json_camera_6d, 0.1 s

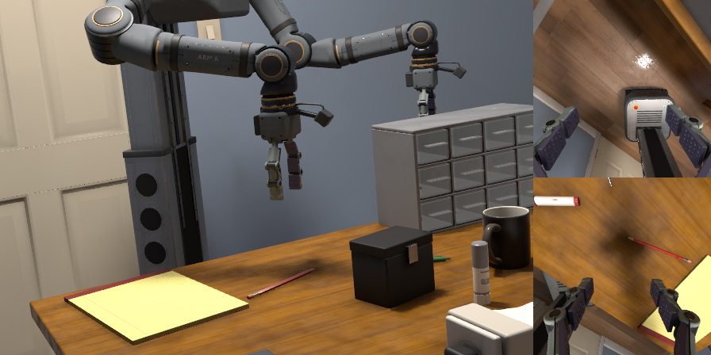R 36 19 1509, 9 98 19, -42 21 -88, 75. L 408 -132 2060, 10 98 19, -33 21 -92, 106. Camera 1222, -10 -98 -19
{"right": {"position": [0.036, 0.019, 1.509], "rotation": [0.905, 0.001, -0.425, -0.415, 0.213, -0.884], "gripper": 0.075}, "left": {"position": [0.408, -0.132, 2.060], "rotation": [0.940, -0.029, -0.339, -0.325, 0.214, -0.921], "gripper": 0.106}}

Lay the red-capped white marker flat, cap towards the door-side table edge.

{"right": {"position": [0.076, 0.030, 1.533], "rotation": [0.713, 0.127, -0.690, -0.700, 0.203, -0.685], "gripper": 0.042}, "left": {"position": [0.408, -0.132, 2.060], "rotation": [0.940, -0.030, -0.339, -0.326, 0.212, -0.921], "gripper": 0.106}}
